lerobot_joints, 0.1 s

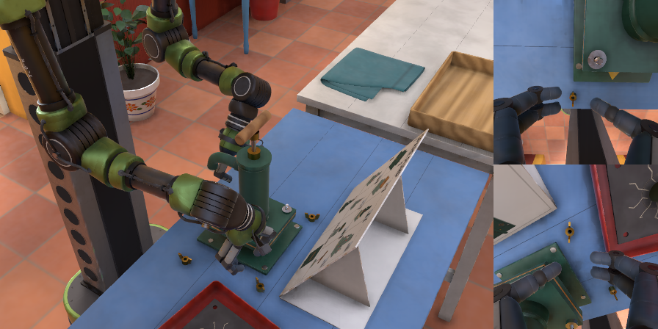R joints -3 5 88 38 -76 110, 518 -127 833, 0 2 -100, -36 -93 -2, 37, tips 0 -28 130, 12 27 131, -12 27 131. L joints -14 -16 111 40 -88 100, 346 84 849, 0 -1 -100, -8 -100 1, 38, tips 0 28 129, 12 -27 131, -12 -27 131. Torso joints 710. Base. Camera 928 -741 1737, -42 64 -64, 84 54 -1
{"right_j1.pos": -3.4, "right_j2.pos": 4.5, "right_j3.pos": 87.6, "right_j4.pos": 38.0, "right_j5.pos": -76.0, "right_j6.pos": 110.3, "right_grip.pos": 30, "right_thumb_x.pos": 0.0, "right_thumb_y.pos": -27.7, "right_thumb_z.pos": 129.5, "right_index_x.pos": 11.5, "right_index_y.pos": 26.7, "right_index_z.pos": 130.6, "right_middle_x.pos": -11.5, "right_middle_y.pos": 27.0, "right_middle_z.pos": 130.8, "left_j1.pos": -13.7, "left_j2.pos": -16.0, "left_j3.pos": 110.8, "left_j4.pos": 39.7, "left_j5.pos": -87.6, "left_j6.pos": 100.0, "left_grip.pos": 30, "left_thumb_x.pos": 0.0, "left_thumb_y.pos": 28.0, "left_thumb_z.pos": 129.5, "left_index_x.pos": 11.5, "left_index_y.pos": -26.8, "left_index_z.pos": 131.1, "left_middle_x.pos": -11.5, "left_middle_y.pos": -26.8, "left_middle_z.pos": 130.6, "t1.pos": 710.3, "forward.pos": 0.0, "left.pos": 0.0, "turn_left.pos": 0.0}

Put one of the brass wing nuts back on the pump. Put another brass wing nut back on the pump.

{"right_j1.pos": -3.5, "right_j2.pos": 8.7, "right_j3.pos": 80.9, "right_j4.pos": 36.8, "right_j5.pos": -71.6, "right_j6.pos": 112.1, "right_grip.pos": 30, "right_thumb_x.pos": 0.0, "right_thumb_y.pos": -27.9, "right_thumb_z.pos": 129.6, "right_index_x.pos": 11.5, "right_index_y.pos": 26.3, "right_index_z.pos": 130.5, "right_middle_x.pos": -11.5, "right_middle_y.pos": 26.7, "right_middle_z.pos": 130.6, "left_j1.pos": -15.8, "left_j2.pos": -20.9, "left_j3.pos": 110.8, "left_j4.pos": 39.5, "left_j5.pos": -83.3, "left_j6.pos": 97.9, "left_grip.pos": 30, "left_thumb_x.pos": 0.0, "left_thumb_y.pos": 27.5, "left_thumb_z.pos": 129.7, "left_index_x.pos": 11.5, "left_index_y.pos": -26.9, "left_index_z.pos": 131.1, "left_middle_x.pos": -11.5, "left_middle_y.pos": -26.9, "left_middle_z.pos": 130.5, "t1.pos": 710.3, "forward.pos": 0.0, "left.pos": -0.1, "turn_left.pos": 0.0}
